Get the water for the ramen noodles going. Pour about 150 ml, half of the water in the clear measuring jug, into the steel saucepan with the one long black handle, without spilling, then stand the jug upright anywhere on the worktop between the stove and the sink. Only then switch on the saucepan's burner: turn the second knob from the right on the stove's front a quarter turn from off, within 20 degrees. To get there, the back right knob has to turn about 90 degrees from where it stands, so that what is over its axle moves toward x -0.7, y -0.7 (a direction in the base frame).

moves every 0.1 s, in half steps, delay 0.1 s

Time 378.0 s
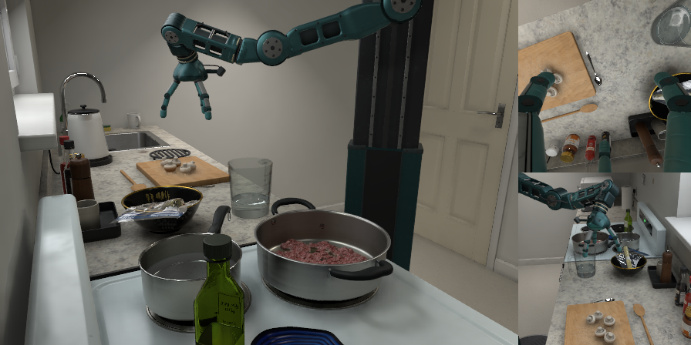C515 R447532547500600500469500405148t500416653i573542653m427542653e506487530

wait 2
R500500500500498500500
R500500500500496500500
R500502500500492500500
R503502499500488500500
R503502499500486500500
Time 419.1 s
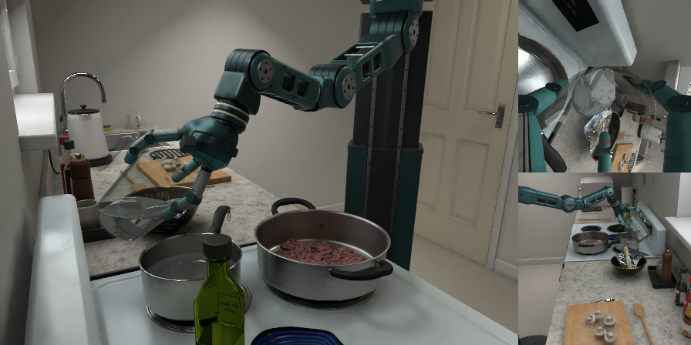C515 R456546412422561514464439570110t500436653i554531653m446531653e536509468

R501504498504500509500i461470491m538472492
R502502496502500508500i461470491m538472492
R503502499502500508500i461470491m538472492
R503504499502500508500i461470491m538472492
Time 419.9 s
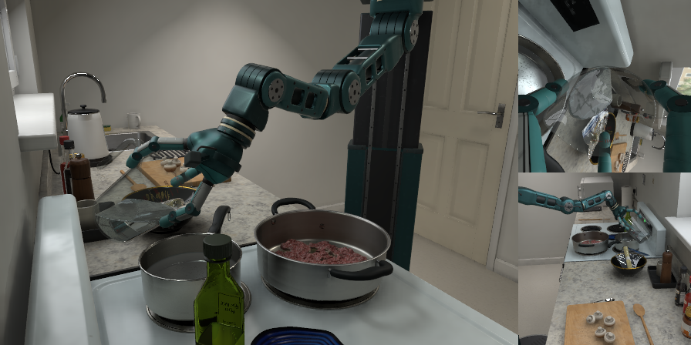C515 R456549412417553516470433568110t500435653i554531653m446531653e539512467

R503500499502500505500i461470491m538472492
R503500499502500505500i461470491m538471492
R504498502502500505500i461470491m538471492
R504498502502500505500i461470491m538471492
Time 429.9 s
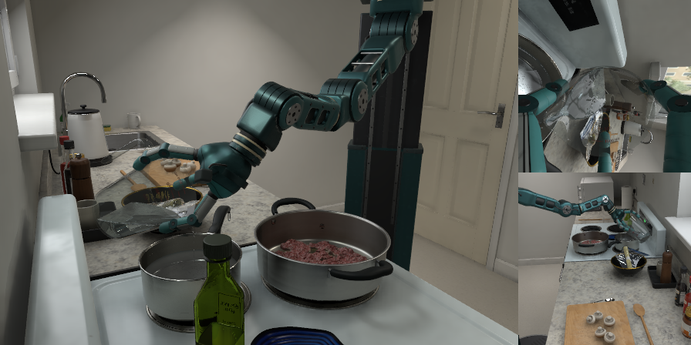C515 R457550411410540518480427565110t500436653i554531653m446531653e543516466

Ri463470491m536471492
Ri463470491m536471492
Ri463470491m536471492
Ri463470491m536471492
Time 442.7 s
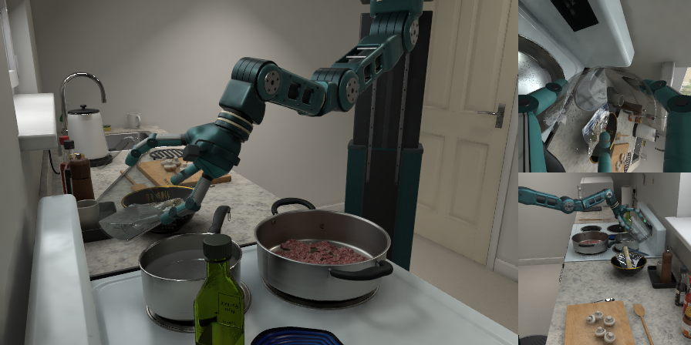C515 R456547412419556515468435569110t500436653i554531653m446531653e538511467

Ri465469492m535470493
Ri465469492m535470493
Ri465469492m535470493
Ri465469492m535470493
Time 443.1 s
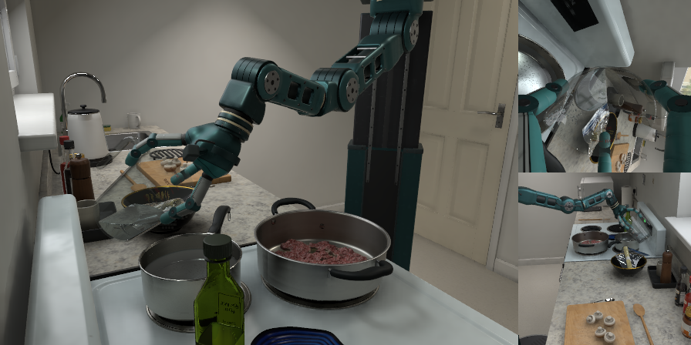C515 R456547412419556515468435569110t500436653i554531653m446531653e538511467

Ri465469492m535470493
Ri465469492m535470493
Ri465469492m535470493
Ri465469492m535470493
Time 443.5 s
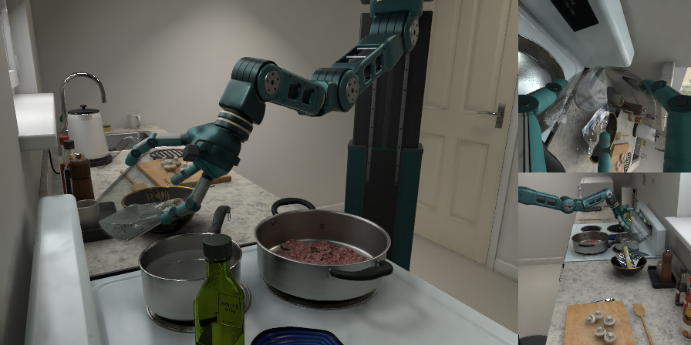C515 R456547412419556515468435569110t500436653i554531653m446531653e538511467

Ri465469492m535470493
Ri465469492m535470493
Ri465469492m535470493
Ri465469492m535470493
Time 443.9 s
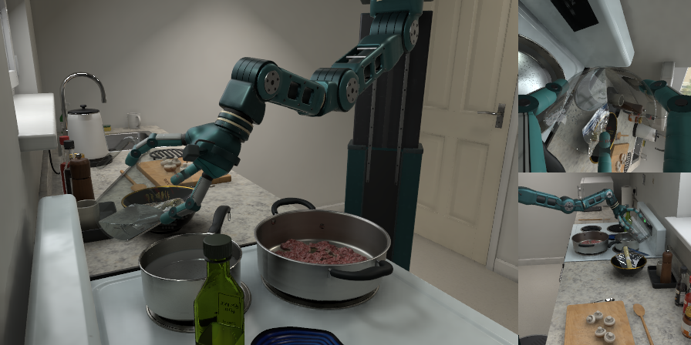C515 R456547412419556515468435569110t500436653i554531653m446531653e538511467

Ri465469492m535470493
Ri465469492m535470493
Ri465469492m535470493
Ri465469492m535470493
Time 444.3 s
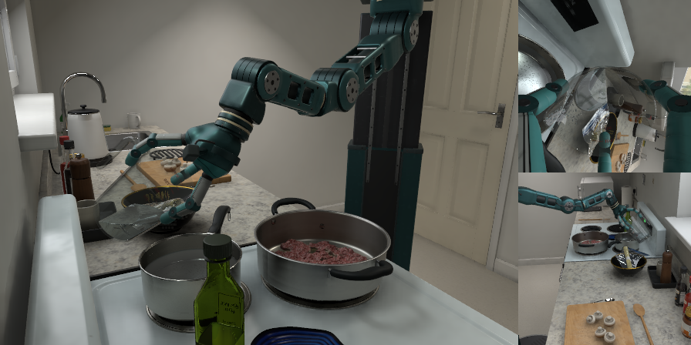C515 R456547412419556515468435569110t500436653i554531653m446531653e538511467

Ri465469492m535470493
Ri465469492m535470493
Ri465469492m535470493
Ri465469492m535470493
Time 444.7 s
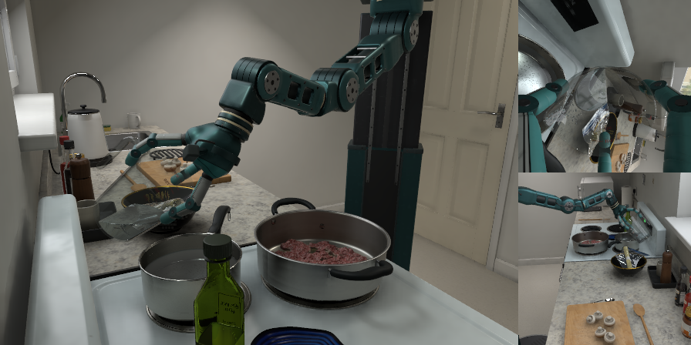C515 R456547412419556515468435569110t500436653i554531653m446531653e538511467

Ri465469492m535470493
Ri465469492m535470493
Ri465469492m534470493
Ri465469492m534470493
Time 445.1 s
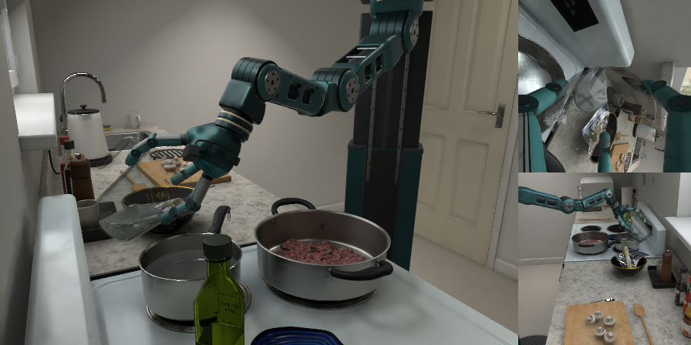C515 R456547412419556515468435569110t500436653i554531653m446531653e538511467

Ri465469492m534470493
Ri465469492m534470493
Ri465469492m534470493
Ri465469492m534470493
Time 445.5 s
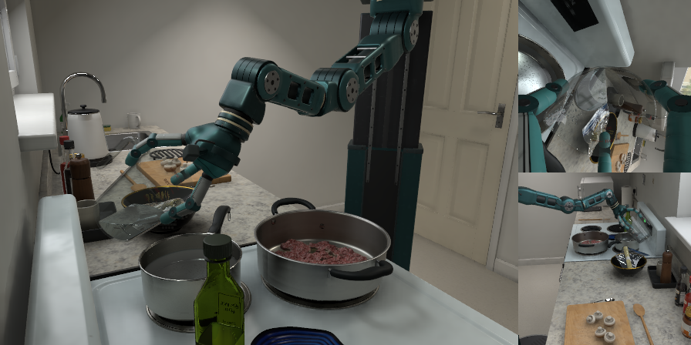C515 R456547412419556515468435569110t500436653i554531653m446531653e538511467

Ri465469492m534470493
Ri465469492m534470493
Ri465469492m534470493
Ri465469492m534470493
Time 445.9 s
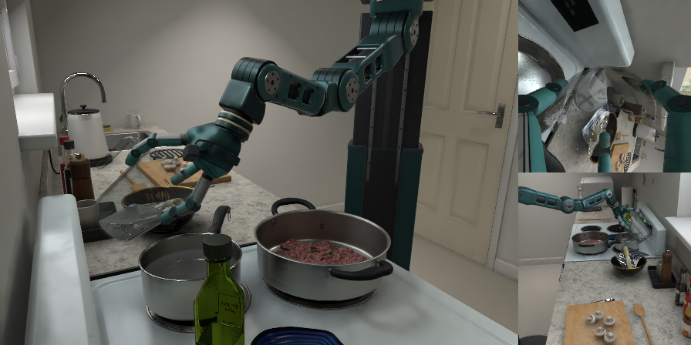C515 R456547412419556515468435569110t500436653i554531653m446531653e538511467

Ri465469492m534470493
Ri465469492m534470493
Ri465469492m534470493
Ri465469492m534470493
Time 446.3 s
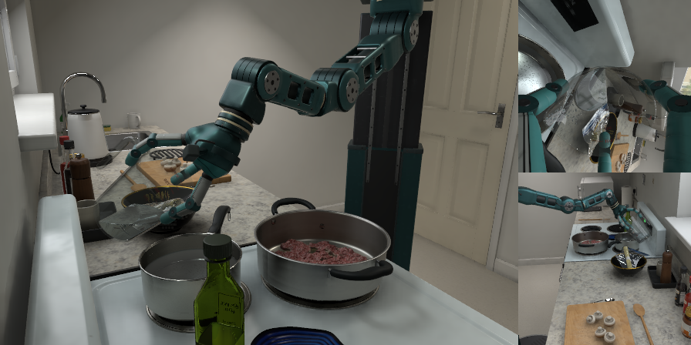C515 R456547412419556515468435569110t500436653i554531653m446531653e538511467

Ri465469492m534470493
Ri465469492m534470493
Ri465469492m534470493
Ri465469492m534470493
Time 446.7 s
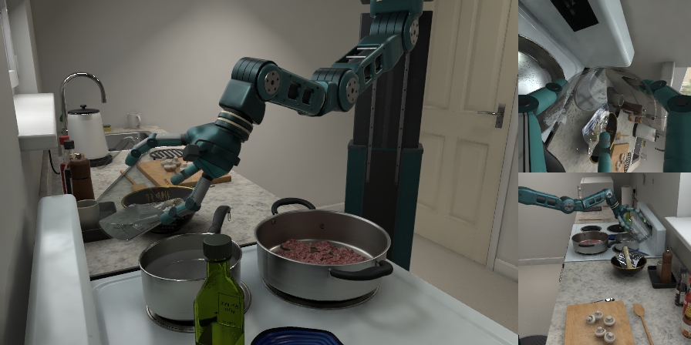C515 R456547412419556515468435569110t500436653i554531653m446531653e538511467

Ri465469492m534470493
Ri465469492m534470493
Ri465469492m534470493
Ri465469492m534470493
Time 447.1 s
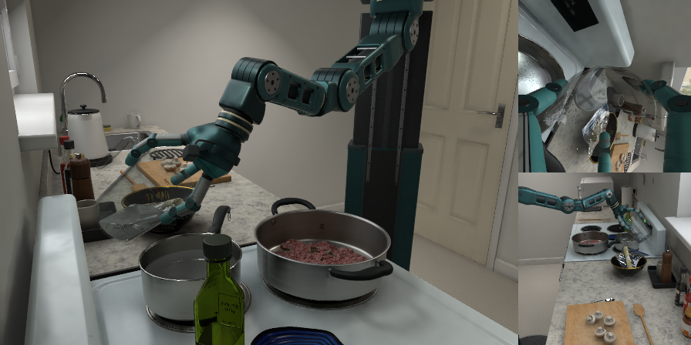C515 R456547412419556515468435569110t500436653i554531653m446531653e538511467

Ri465469492m534470493
Ri465469492m534470493
Ri465469492m534470493
Ri465469492m534470493
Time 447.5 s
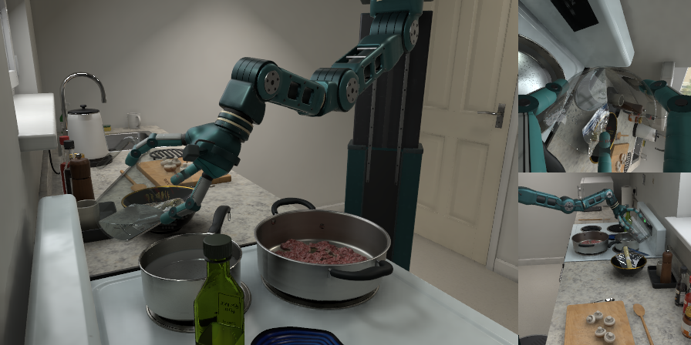C515 R456547412419556515468435569110t500436653i554531653m446531653e538511467

Ri465469492m534470493
Ri465469492m534470493
Ri465469492m534470493
Ri465469492m534470493
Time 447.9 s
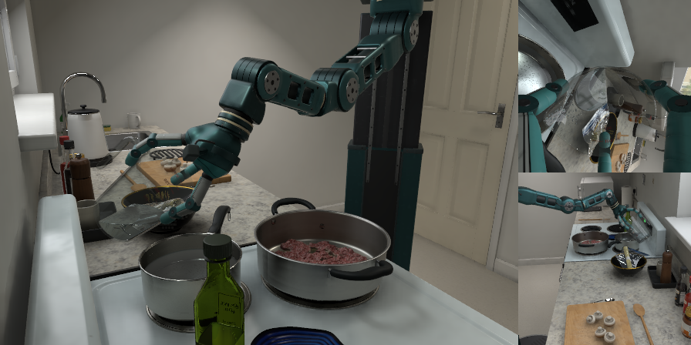C515 R456547412419556515468435569110t500436653i554531653m446531653e538511467

Ri465469492m534470493
Ri465469492m534470493
Ri465469492m534470493
Ri465469492m534470493
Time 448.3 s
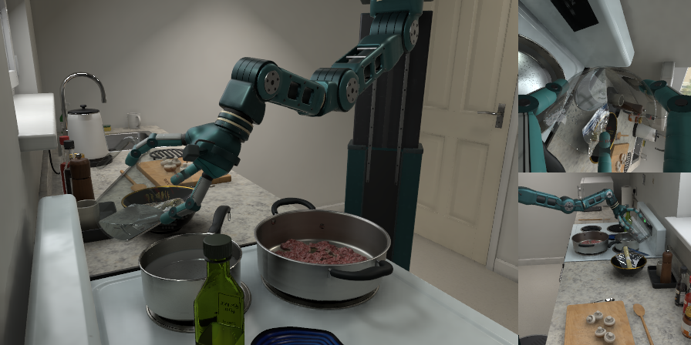C515 R456547412419556515468435569110t500436653i554531653m446531653e538511467

Ri465469492m534470493
Ri465469492m534470493
Ri465469492m534470493
Ri465469492m534470493
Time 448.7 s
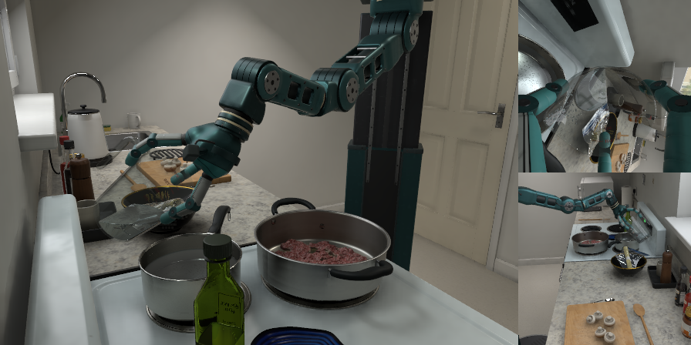C515 R456547412419556515468435569110t500436653i554531653m446531653e538511467

Ri465469492m534470493
Ri465469492m534470493
Ri465469492m534470493
Ri465469492m534470493
